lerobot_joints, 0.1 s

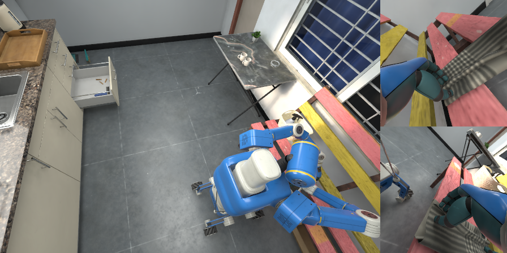R joints 95 50 -126 121 32 -8 50, 402 -46 330, 0 0 -100, 14 99 0, 26, tips 15 26 125, 21 67 126, 4 67 125. L joints 86 25 -108 61 -33 35 115, 615 -50 331, 0 1 -100, -9 100 1, 27, tips 15 -26 125, 21 -67 126, 4 -67 125. Torso joints 300. Base. Camera -544 -148 1683, 20 50 -84, 96 -28 6
{"right_j1.pos": 95.3, "right_j2.pos": 50.1, "right_j3.pos": -125.9, "right_j4.pos": 120.9, "right_j5.pos": 31.6, "right_j6.pos": -7.9, "right_j7.pos": 50.5, "right_grip.pos": 27, "right_thumb_x.pos": 15.1, "right_thumb_y.pos": 26.3, "right_thumb_z.pos": 124.6, "right_index_x.pos": 21.1, "right_index_y.pos": 67.1, "right_index_z.pos": 125.5, "right_middle_x.pos": 4.1, "right_middle_y.pos": 67.1, "right_middle_z.pos": 125.2, "left_j1.pos": 86.1, "left_j2.pos": 24.8, "left_j3.pos": -107.8, "left_j4.pos": 60.5, "left_j5.pos": -32.8, "left_j6.pos": 34.7, "left_j7.pos": 114.7, "left_grip.pos": 28, "left_thumb_x.pos": 14.9, "left_thumb_y.pos": -25.7, "left_thumb_z.pos": 124.7, "left_index_x.pos": 21.0, "left_index_y.pos": -67.2, "left_index_z.pos": 125.6, "left_middle_x.pos": 3.9, "left_middle_y.pos": -67.2, "left_middle_z.pos": 125.3, "t1.pos": 299.6, "forward.pos": 0.0, "left.pos": 0.0, "turn_left.pos": 0.0}

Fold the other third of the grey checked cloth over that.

{"right_j1.pos": 95.2, "right_j2.pos": 49.9, "right_j3.pos": -125.8, "right_j4.pos": 120.9, "right_j5.pos": 31.6, "right_j6.pos": -8.0, "right_j7.pos": 50.5, "right_grip.pos": 25, "right_thumb_x.pos": 15.1, "right_thumb_y.pos": 29.3, "right_thumb_z.pos": 124.6, "right_index_x.pos": 21.1, "right_index_y.pos": 64.7, "right_index_z.pos": 125.5, "right_middle_x.pos": 4.1, "right_middle_y.pos": 64.6, "right_middle_z.pos": 125.2, "left_j1.pos": 86.1, "left_j2.pos": 24.9, "left_j3.pos": -107.8, "left_j4.pos": 60.7, "left_j5.pos": -32.8, "left_j6.pos": 34.7, "left_j7.pos": 114.7, "left_grip.pos": 25, "left_thumb_x.pos": 14.8, "left_thumb_y.pos": -28.7, "left_thumb_z.pos": 124.7, "left_index_x.pos": 21.0, "left_index_y.pos": -64.2, "left_index_z.pos": 125.6, "left_middle_x.pos": 3.9, "left_middle_y.pos": -64.8, "left_middle_z.pos": 125.3, "t1.pos": 299.5, "forward.pos": 0.0, "left.pos": 0.0, "turn_left.pos": 0.0}
